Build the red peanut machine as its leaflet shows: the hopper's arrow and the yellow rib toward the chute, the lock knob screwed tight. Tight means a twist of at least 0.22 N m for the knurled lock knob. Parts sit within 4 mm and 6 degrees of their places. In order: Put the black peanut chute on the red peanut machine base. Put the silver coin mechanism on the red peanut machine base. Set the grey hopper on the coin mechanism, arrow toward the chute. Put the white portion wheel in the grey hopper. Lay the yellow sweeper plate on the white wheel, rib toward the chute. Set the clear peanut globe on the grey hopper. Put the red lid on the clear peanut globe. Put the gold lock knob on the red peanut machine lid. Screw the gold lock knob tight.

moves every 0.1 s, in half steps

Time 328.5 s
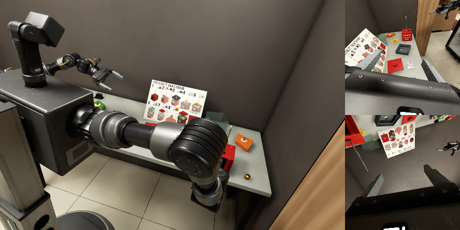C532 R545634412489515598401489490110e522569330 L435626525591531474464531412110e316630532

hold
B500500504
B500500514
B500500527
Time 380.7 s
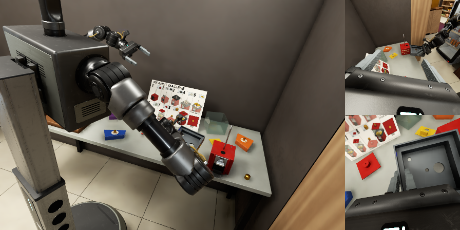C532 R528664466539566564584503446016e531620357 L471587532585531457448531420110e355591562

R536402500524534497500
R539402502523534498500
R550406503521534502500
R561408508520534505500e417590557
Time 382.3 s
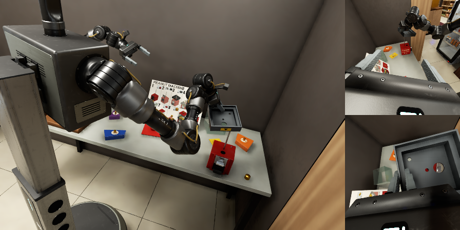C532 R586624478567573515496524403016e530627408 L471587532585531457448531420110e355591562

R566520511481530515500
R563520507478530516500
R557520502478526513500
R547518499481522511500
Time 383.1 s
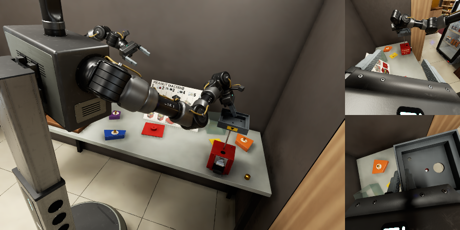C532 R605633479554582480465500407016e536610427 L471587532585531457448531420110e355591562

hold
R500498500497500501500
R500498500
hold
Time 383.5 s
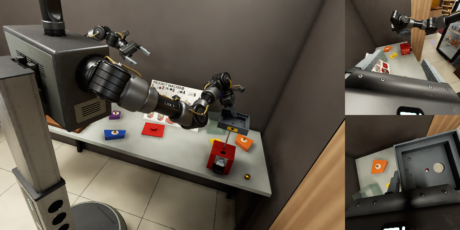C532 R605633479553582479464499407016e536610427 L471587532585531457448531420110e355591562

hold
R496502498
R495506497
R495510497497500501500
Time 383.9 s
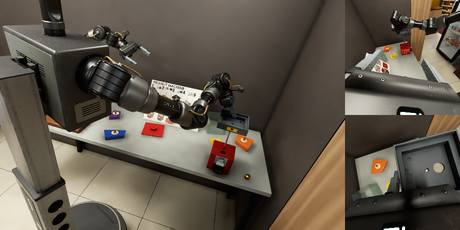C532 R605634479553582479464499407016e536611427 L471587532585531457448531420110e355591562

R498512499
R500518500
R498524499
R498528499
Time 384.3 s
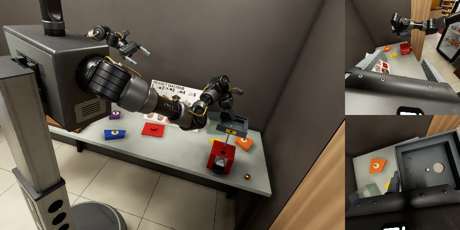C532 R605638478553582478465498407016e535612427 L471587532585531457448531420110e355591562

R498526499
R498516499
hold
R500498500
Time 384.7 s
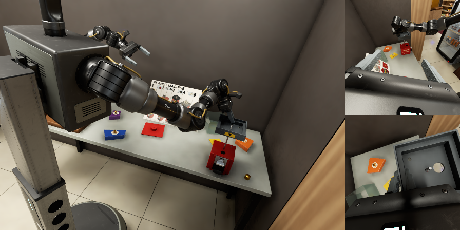C532 R605642478553582478464498407016e534613427 L471587532585531457448531420110e355591562

hold
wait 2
R498524499
R498552499
R498574499
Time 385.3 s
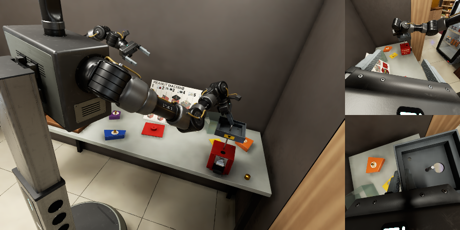C532 R605647478553582478464498407016e533615427 L471587532585531457448531420110e355591562

R500580500
R498584499
R498582499
R498572499
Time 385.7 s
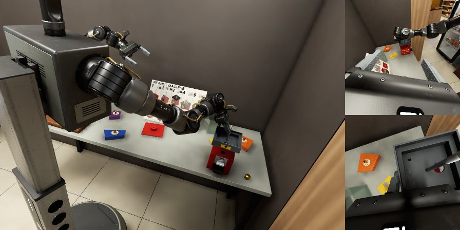C532 R605665478553582478464498407016e529619429 L471587532585531457448531420110e355591562

R498560499
R498542499
R498528499
R498518499
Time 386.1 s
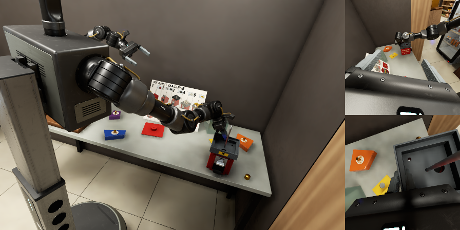C532 R605675478553582478464498407016e527621431 L471587532585531457448531420110e355591562

R498514499
R500508500
R500502500
hold
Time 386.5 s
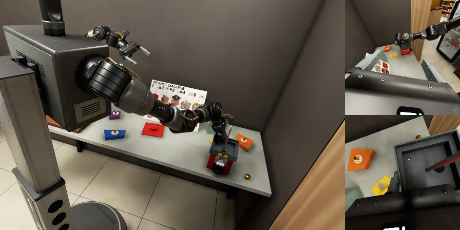C532 R605677478553582478464498407016e526620432 L471587532585531457448531420110e355591562

R498500499
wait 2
R500502500500500500516
hold
R500500500
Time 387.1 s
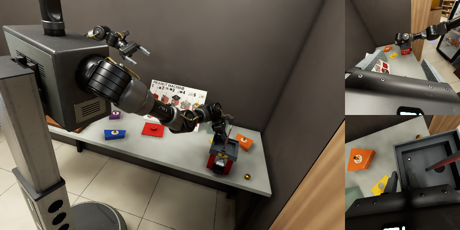C532 R605678478553582479464499407032e526621432 L471587532585531457448531420110e355591562

R500498500
hold
hold
R487480504 L477510511497496501460
R472458511 L452522523497492501460
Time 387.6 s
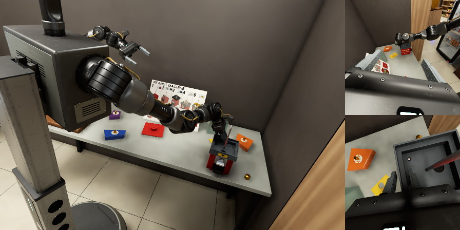C532 R604676479553582478464498407032e526621431 L469588533585531458449530420110e353591562

R459438515 L426534532495486502460
R453430514 L409542534493482501468
R454436506503500495500 L399548536492478503500
R462452496505500489500 L402550534491478504500
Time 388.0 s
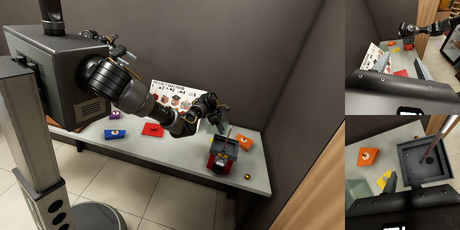C532 R595663482555581480465500406032e527623426 L452596541589531467459526413067e331594557

R467466477509498487500 L404552530491478504500
R469472460510496485500 L405552528492478503500
R465482435509496482500 L402554525493476505500
R462488416510494480500 L401554524493476505500
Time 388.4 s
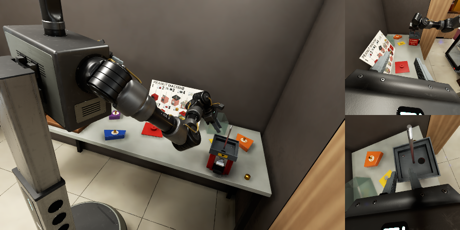C532 R588657474564576486468510406032e531626409 L432607547593532480473520406067e306589546

R463498401506492483500 L398556525491474504500
R466504398504490488500 L402554522491476504500
R469514397498490495500 L402556520491474504500
R467520396496488500500 L402560522491474504500
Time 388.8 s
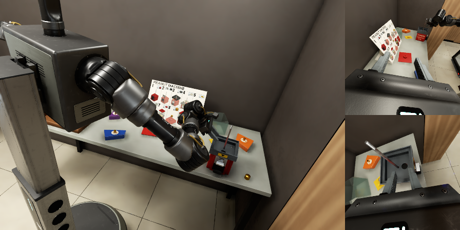C532 R580657454571570493476516404032e534625382 L411619552594535495490513401067e290571535

R466526398492488503500 L401560519491474504500
R466530398490488506500 L399558518492474507500
R463536401488488510500 L399558518492472507500
R462540407488488514500 L400558517493472505500
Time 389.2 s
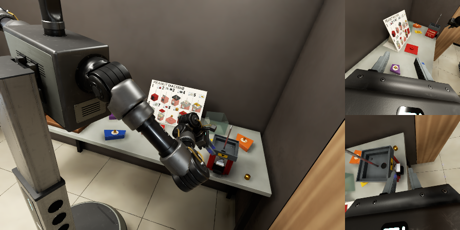C532 R572663433569573496484509402032e529624361 L390631556591539511509507401067e287556532

R465540419488488514500 L401560515493472505500
R466538434490490511500 L399562514490472506500
R474532453492494507500 L399562514490472506500
R482524469494498504500 L400562512492472507500
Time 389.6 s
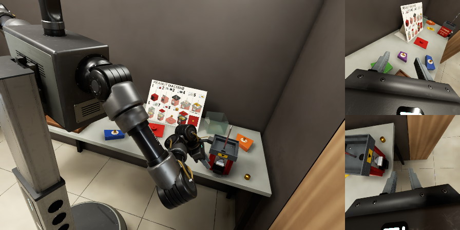C532 R565671419563578496491502400032e519628349 L369643559586544526528501404067e287554531

R490514484 L401562510492472507500
L402562509492470507500
L400562508492470507500
L398564507492470507500
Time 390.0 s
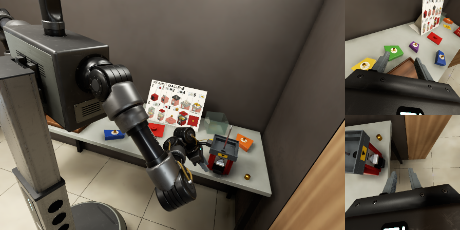C532 R564673417562578495491500400032e518627347 L347656561577551539547498412067e286559531

L396564506494470508500
L397564504494468508500
L400564503492468507500
L399564500492468507500
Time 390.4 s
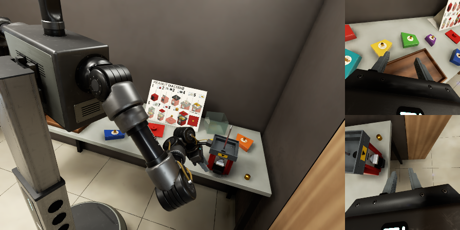C532 R564672417562578495491500400032e518627347 L328667562566556550562497422067e284568529

L395564499494468508500
L396564497494468508500
L395566494494466508500
L399564492494466508500
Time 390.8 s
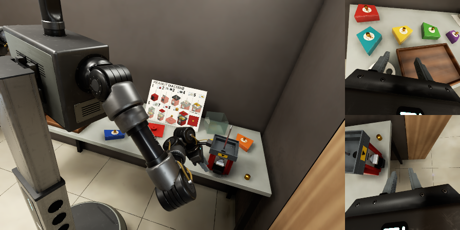C532 R564672417562578495491500400032e518627347 L304681562548563561580497440067e283579526

L408562487494468508500
L424558486495472506500
L456552494497482505500
L488546505
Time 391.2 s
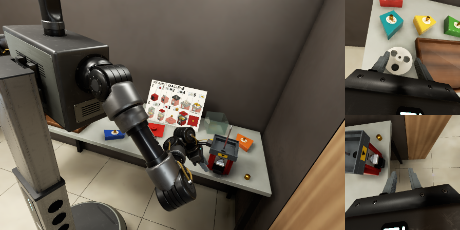C532 R564672417562578495491500400032e518627347 L289691559535567566589499454067e282589521

L504530509
L504514506
hold
hold
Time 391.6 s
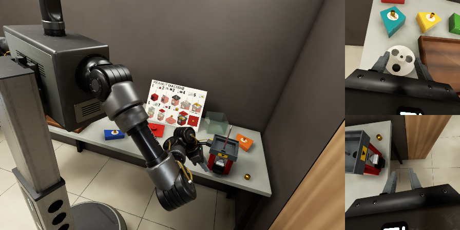C532 R564672417562578495491500400032e518627347 L288696561533567567590500455067e283592520

hold
L503516508500500500485
L504532513e512530499
L506536514
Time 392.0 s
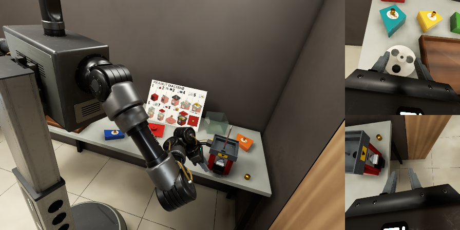C532 R564672417562578495491500400032e518627347 L289699562533567567590500456067e284595520

L504530513
L504524509
L504522506
hold
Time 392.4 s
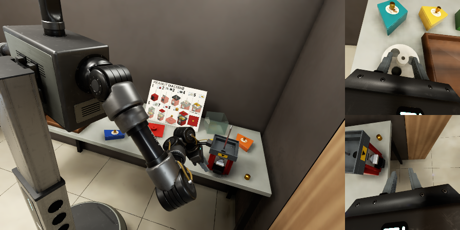C532 R564672417562578495491500400032e519627347 L290705564533567567590500455052e285601519

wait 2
L500500500
hold
L500500500500500500460
L500500500500500500460
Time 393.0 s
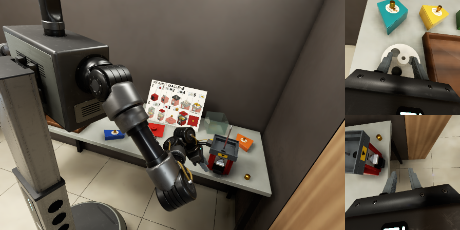C532 R564672417562578495491500400032e518627347 L290705564533567567590500456052e285601518

L500500500500500500460
L500500500500500500460
L500500500500500500467
hold
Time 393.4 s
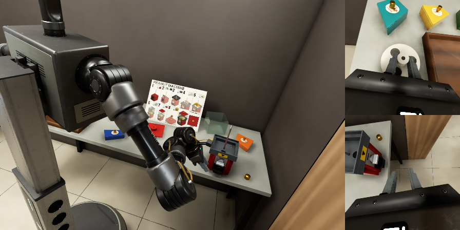C532 R564672417562578495491500400032e518627347 L290705565533567567590500456026e285601518

L500482500
L500452500
L508430493
L524422479499504497500
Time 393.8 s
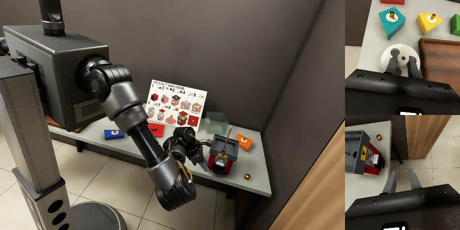C532 R564672417562578494491500400032e519627347 L291696563533567567590500456026e284593522

L548434459496506494500
L574460443496510491500
L592482432496512489500
L601490432499514488500
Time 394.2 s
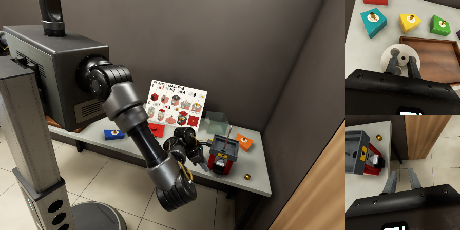C532 R564672417562578495491500400032e519627347 L306688551541567562586494450026e283583524

L607494435498516490500
L609498439500516491500
L612498442499518493500
L613498445499518493500
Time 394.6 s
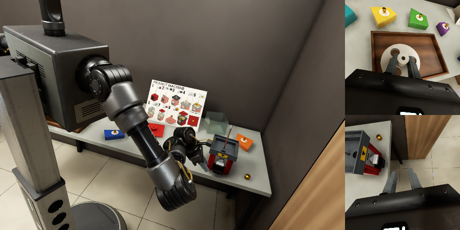C532 R564672417562578495491500400032e519627347 L329687539551565557580489441026e283587523

L613498450501520494500
L616498453503520495500
L618498457502520496500e515540501
L617494458501522498500e521540506
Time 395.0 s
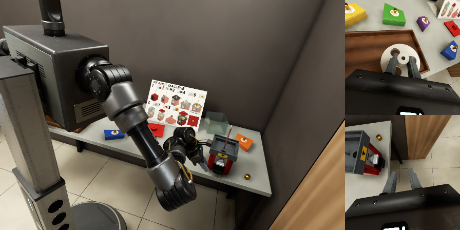C532 R564672417562578495491500400032e519627347 L349687530559563551572488431026e285594522

L616492462503522499500e521540504
L615490464502524501500e521540502
L616488465504524502500e525544504
R500500500 L617484467504524504500e531546509
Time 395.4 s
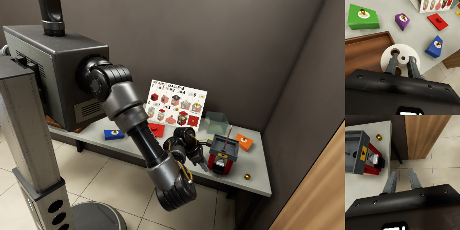C532 R564672417562578495491500400032e518627347 L376685522567562541558491419026e290603523

L617478472504526504500
L615474475504526504500
L610472477504526506500
L605470479504526509500
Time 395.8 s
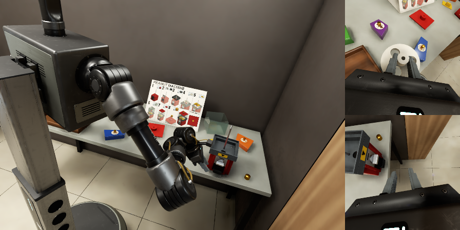C532 R564673417562578495491500400032e518627348 L400679516570564530543496410026e299613526

L590472482504524509500
L571474489504520506500
L546482494503514504500
L520490497
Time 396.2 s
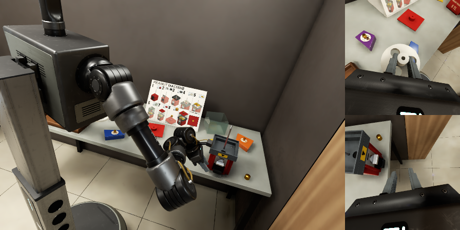C532 R564673417562578495491500400032e518627347 L412675514571567524532500405026e307617530

hold
hold
hold
B501500499
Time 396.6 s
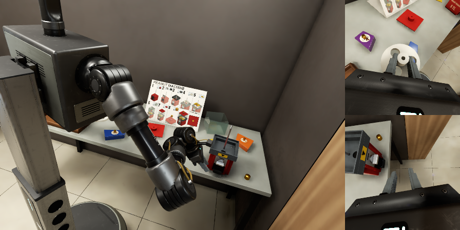C532 R564672417562578495491500400032e518627347 L413675514571567523531500405026e308617531

B507500493
B518500482
R502502501 B530499467
R505504503499500502500 L508502506 B541498452
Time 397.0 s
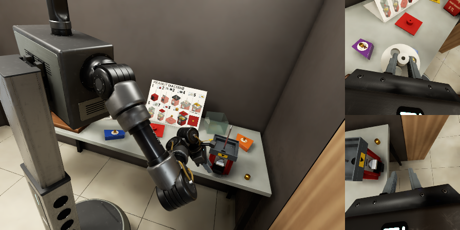C532 R569672414562578491485500401032e520627348 L424675520572566519525500403026e317617540

B551497443
L508502502499500502500 B557496438
R503502499 B562496433
B564495432
